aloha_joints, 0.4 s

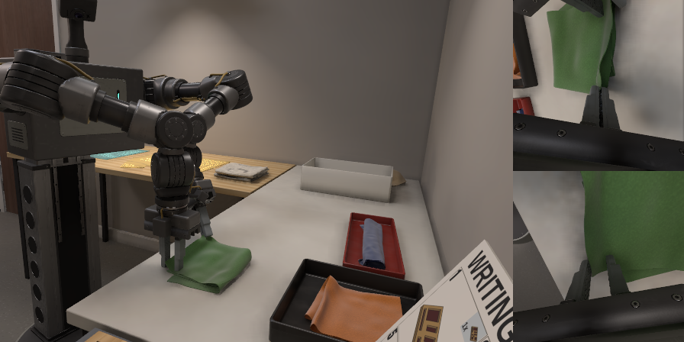R joints 94 8 -114 72 -69 11 53, 595 -115 797, 0 0 -100, 98 21 0, 24. L joints 97 5 -117 102 -55 -34 81, 581 8 823, 57 -17 -80, -79 17 -59, 2. Torso joints 655. Base. Camera 1117 -581 1161, -55 81 -22, 82 57 5
[1.695, 0.082, -2.044, 1.779, -0.956, -0.594, 1.410, 0.02, 1.646, 0.143, -1.984, 1.259, -1.208, 0.194, 0.923, 0.22, 0.655, 0.000, 0.000, 0.000]

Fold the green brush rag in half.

[1.700, 0.082, -2.042, 1.781, -0.960, -0.590, 1.413, 0.00, 1.652, 0.171, -1.977, 1.344, -1.198, 0.149, 0.974, 0.33, 0.653, 0.000, 0.000, 0.000]
